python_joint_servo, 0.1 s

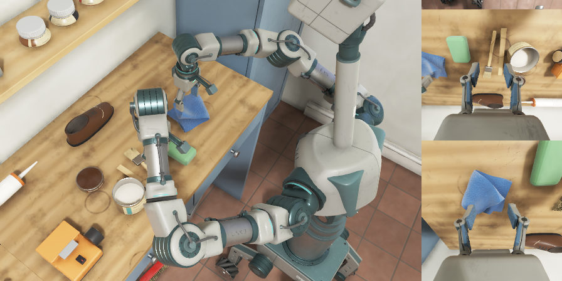R joints 137 -10 -94 51 -62 102 -121, 545 118 96, 0 -2 -100, -5 100 -2, 65. L joints 155 60 -102 98 118 -115 44, 453 353 149, 1 -1 -100, -4 100 -1, 50. Torso joints 136. Camera 23 733 1052, 32 -47 -82, -78 -62 5
right.servo_j([2.394, -0.176, -1.641, 0.885, -1.088, 1.781, -2.107])
right.gripper.move(0.065)
left.servo_j([2.705, 1.050, -1.774, 1.705, 2.063, -2.013, 0.762])
left.gripper.move(0.050)
torso.move(0.136)

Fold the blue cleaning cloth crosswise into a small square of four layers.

right.servo_j([2.411, -0.172, -1.619, 0.848, -1.077, 1.806, -2.129])
left.servo_j([2.703, 1.050, -1.775, 1.704, 2.061, -2.012, 0.760])
